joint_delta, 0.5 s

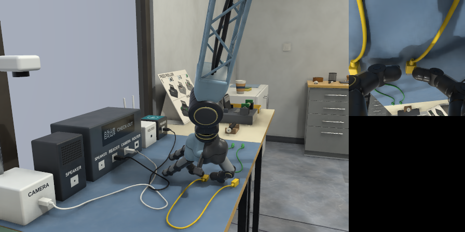R joints -27 64 -35 116 10 10 16, 600 -166 16, -2 -49 -87, 96 -25 13, 16, tips 0 -21 158, 30 120 161, 0 19 159, -30 123 158. Torso joints 605. Camera 603 678 382, 11 -97 -21, -99 -11 -1

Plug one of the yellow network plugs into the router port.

R471527479483472518551501t500500500i500502498m500500500r500502498
